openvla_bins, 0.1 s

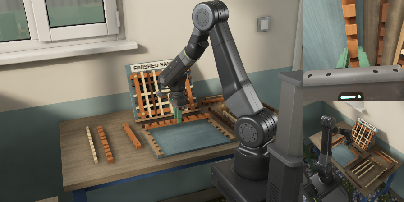R 129 89 1493, 6 93 36, -29 -33 90, 21. Base. Camera 1481, -6 -93 -36

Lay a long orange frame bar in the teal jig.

128 128 128 128 128 128 0 128 128 128
